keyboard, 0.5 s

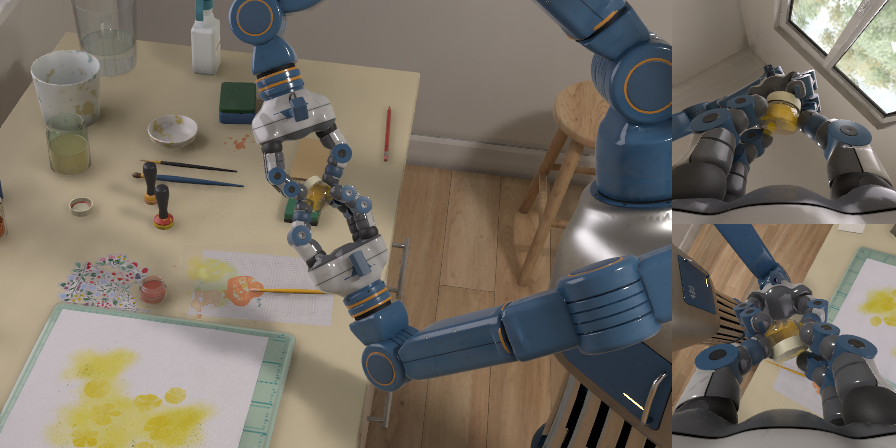R 10 874 1177, 36 77 -53, -93 23 -29, 24, tips 0 -23 115, 16 23 117, -18 24 118. L 23 903 1150, -48 -67 57, -84 16 -52, 25, tips 0 24 117, 19 -23 118, -19 -23 118. Camera 1142, 3 63 78, 100 -5 0

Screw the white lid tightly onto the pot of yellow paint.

R> d2 s1 i2 e1 j3 x15 index 1 0 0 L> i3 e4 l3 x4
